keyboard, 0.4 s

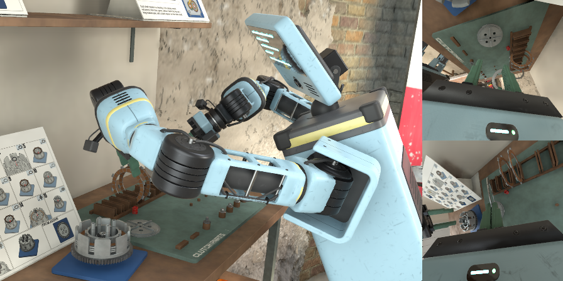R -62 396 1484, -74 66 -12, 35 53 77, 1. L -166 396 1297, 19 86 48, -63 -27 73, 44. Base. Camera 602, 2 24 97, 100 -9 0

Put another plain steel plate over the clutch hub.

R> a17 f3 s63 k13 q1 j3 x1 L> d18 r1 w45 i8 e4 l2
